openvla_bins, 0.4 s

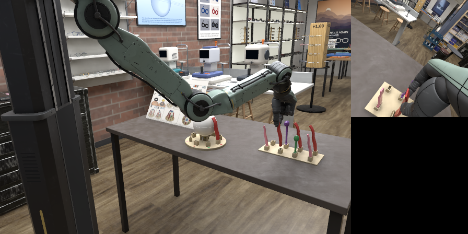R 451 19 1126, 0 94 33, 67 -25 70, 7, tips 19 36 148, 21 72 150, 8 53 78, -14 50 69. Base. Camera 1314, -4 -96 -29

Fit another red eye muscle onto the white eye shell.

127 111 123 128 128 128 0 128 128 128 128 128 128 128 128 127 128 129 127 128 128 128
